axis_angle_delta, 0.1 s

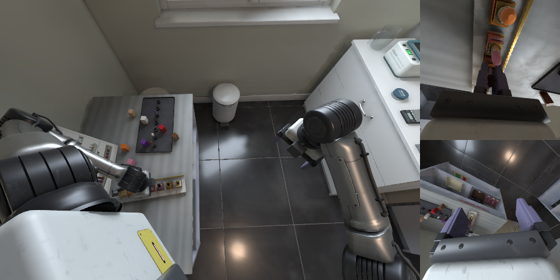R 493 18 382, 0 0 -100, 0 -100 0, 94. L 65 307 73, 0 0 -100, 52 85 0, 12. Base. Camera 198 45 857, 26 30 -92, 76 -65 0

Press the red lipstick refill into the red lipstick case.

left position: 0.0 -0.1 0.3; rotation: -0.80 -0.59 0.12 0.1; gripper: 0.8
base: 0.0 0.0 0.0
